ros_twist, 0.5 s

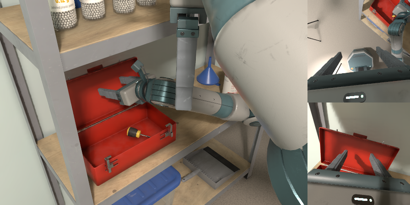R 837 -440 824, 73 -60 -33, -62 -78 6, 82. L 601 -53 1091, 0 0 -100, 0 -100 0, 128. Camera 608 364 1336, 9 -81 -58, -100 -10 -1

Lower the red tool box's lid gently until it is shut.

right_twist: {linear: {x: 0.048, y: -0.022, z: 0.081}, angular: {x: -0.07, y: -0.21, z: -0.16}}
right_gripper: {position: 0.082}
left_twist: {linear: {x: 0.000, y: 0.000, z: 0.000}, angular: {x: 0.00, y: 0.00, z: 0.00}}
left_gripper: {position: 0.128}
